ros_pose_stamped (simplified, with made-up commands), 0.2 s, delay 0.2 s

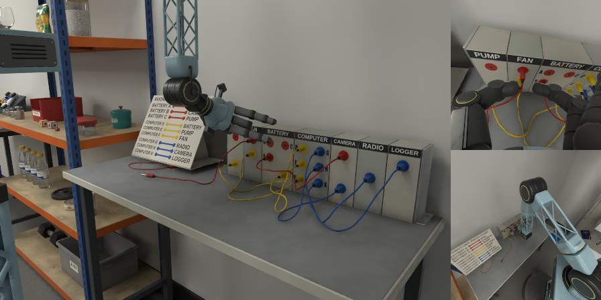R 648 -396 190, 75 -41 -52, -42 -90 11, 21, tips 0 -23 158, 30 124 157, 0 21 160, -30 125 157. Base. Camera -469 -713 412, 92 31 -24, 32 -95 -1
pose: {position: {x: 0.6480, y: -0.3957, z: 0.1896}, orientation: {x: 0.858, y: -0.162, z: 0.464, w: 0.152}}
gripper: {position: 0.0213}
thumb: {thumb_x: 0.0000, thumb_y: -0.0234, thumb_z: 0.1581}
index: {index_x: 0.0303, index_y: 0.1240, index_z: 0.1574}
middle: {middle_x: 0.0000, middle_y: 0.0212, middle_z: 0.1602}
ring: {ring_x: -0.0303, ring_y: 0.1249, ring_z: 0.1568}
base: {forward: 0.0000, left: 0.0000, turn_left: 0.000}

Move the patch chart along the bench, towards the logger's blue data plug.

pose: {position: {x: 0.6437, y: -0.3936, z: 0.1928}, orientation: {x: 0.870, y: -0.165, z: 0.441, w: 0.148}}
gripper: {position: 0.0215}
thumb: {thumb_x: 0.0000, thumb_y: -0.0232, thumb_z: 0.1581}
index: {index_x: 0.0303, index_y: 0.1244, index_z: 0.1571}
middle: {middle_x: 0.0000, middle_y: 0.0213, middle_z: 0.1606}
ring: {ring_x: -0.0303, ring_y: 0.1259, ring_z: 0.1556}
